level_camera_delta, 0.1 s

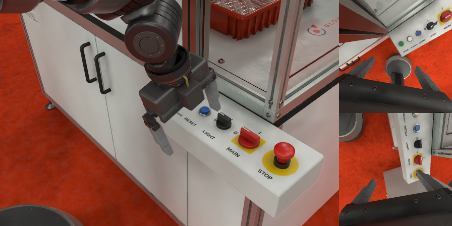R 24 447 504, 25 96 11, 72 -26 64, 110. L -35 387 793, 0 100 0, -7 0 -100, 110. Camera 573, -2 64 77, 100 3 0

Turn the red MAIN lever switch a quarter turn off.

R497500498500500501500 L500500500
